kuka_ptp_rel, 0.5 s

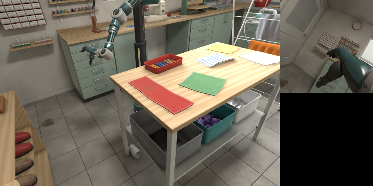R joints -52 25 46 42 6 -99 138, -427 -496 932, -71 23 -66, -59 32 74, 96, tips 15 -12 123, 21 106 124, 4 106 125, -13 107 122, -28 104 102. Torso joints 891. Camera 283 -1646 1379, -21 82 -54, 98 21 -6

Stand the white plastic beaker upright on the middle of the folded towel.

PTP_REL {A1 -0.47, A2 -10.27, A3 -6.21, A4 2.36, A5 -4.25, A6 -0.02, A7 12.87}
SET_torso({t1 0.9})
